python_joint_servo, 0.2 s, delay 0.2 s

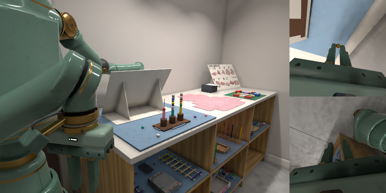R joints 26 13 -26 106 129 164 44, 417 -168 899, 0 0 -100, -100 -8 0, 26. L joints 9 50 41 50 58 -94 -141, 257 780 866, 9 19 -98, -91 42 0, 13. Torso joints 391. Base. Camera 607 -412 1142, -26 94 -23, 96 27 0
right.servo_j([0.456, 0.235, -0.457, 1.843, 2.254, 2.868, 0.761])
right.gripper.move(0.026)
left.servo_j([0.155, 0.879, 0.717, 0.868, 1.013, -1.645, -2.462])
left.gripper.move(0.013)
torso.move(0.391)
base.move(0.000, 0.000, 0.000)

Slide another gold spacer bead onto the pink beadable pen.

right.servo_j([0.450, 0.228, -0.450, 1.838, 2.253, 2.857, 0.760])
left.servo_j([0.257, 0.890, 0.711, 0.946, 1.021, -1.830, -2.350])
left.gripper.move(0.010)
torso.move(0.393)
